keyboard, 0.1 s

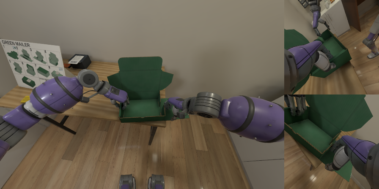R 144 460 232, -10 99 -12, -27 9 96, 53, tips 15 13 124, 21 80 125, 4 81 126, -12 82 121. L -110 450 265, 0 100 0, -100 0 3, 3, tips 15 -35 124, 20 -53 125, 4 -52 124, -13 -52 122. Base. Head 0 52. Camera 1307, 0 79 62, 100 0 0

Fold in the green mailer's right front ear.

R> a10 r1 s3 i1 e2 l1 L> x3
